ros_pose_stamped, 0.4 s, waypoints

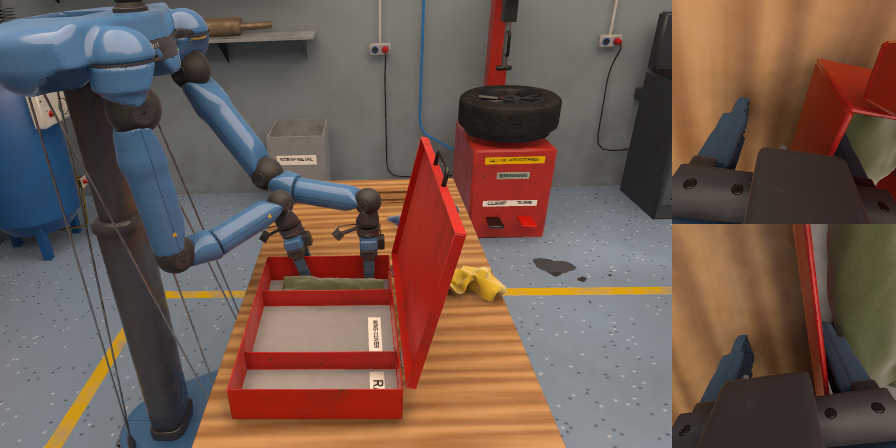R 393 13 27, 27 0 -96, 0 -100 0, 66. L 575 4 21, 0 -1 -100, 0 -100 1, 66. Base. Camera 547 -1281 834, -4 89 -45, 100 3 -4
right_pose: {position: {x: 0.3931, y: 0.0126, z: 0.0272}, orientation: {x: 0.991, y: -0.001, z: 0.137, w: 0.001}}
right_gripper: {position: 0.0660}
left_pose: {position: {x: 0.5751, y: 0.0038, z: 0.0214}, orientation: {x: 1.000, y: 0.000, z: 0.000, w: 0.003}}
left_gripper: {position: 0.0660}
base: {forward: 0.0000, left: 0.0000, turn_left: 0.000}

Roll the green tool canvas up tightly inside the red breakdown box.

right_pose: {position: {x: 0.3940, y: 0.0070, z: 0.0225}, orientation: {x: 0.990, y: -0.001, z: 0.138, w: -0.001}}
left_pose: {position: {x: 0.5763, y: -0.0011, z: 0.0217}, orientation: {x: 1.000, y: 0.000, z: 0.001, w: 0.002}}
base: {forward: 0.0000, left: 0.0001, turn_left: 0.000}
